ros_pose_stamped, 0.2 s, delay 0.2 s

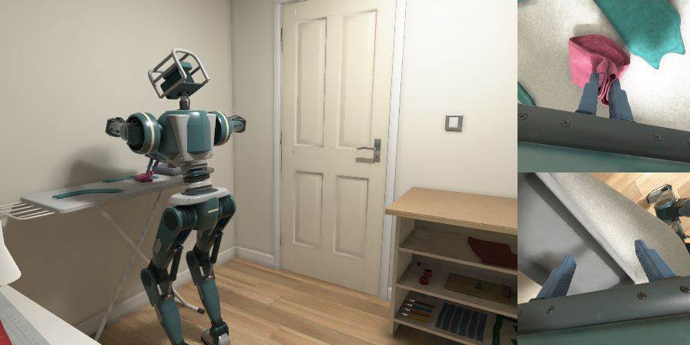R 416 -337 1009, 0 -1 -100, -95 32 0, 82. L 406 -34 929, 12 40 -91, -26 -87 -42, 15. Base. Camera -1372 1056 1286, 65 -74 -18, -75 -66 0
right_pose: {position: {x: 0.4158, y: -0.3369, z: 1.0093}, orientation: {x: 0.585, y: -0.811, z: 0.003, w: 0.002}}
right_gripper: {position: 0.0821}
left_pose: {position: {x: 0.4056, y: -0.0341, z: 0.9286}, orientation: {x: -0.967, y: 0.142, z: -0.029, w: 0.211}}
left_gripper: {position: 0.0150}
base: {forward: 0.0000, left: 0.0000, turn_left: 0.000}

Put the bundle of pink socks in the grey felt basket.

right_pose: {position: {x: 0.4161, y: -0.3368, z: 1.0092}, orientation: {x: 0.585, y: -0.811, z: 0.003, w: 0.002}}
right_gripper: {position: 0.1004}
left_pose: {position: {x: 0.3993, y: -0.0559, z: 0.9337}, orientation: {x: -0.967, y: 0.141, z: -0.030, w: 0.210}}
left_gripper: {position: 0.0360}
base: {forward: 0.0000, left: 0.0001, turn_left: 0.000}
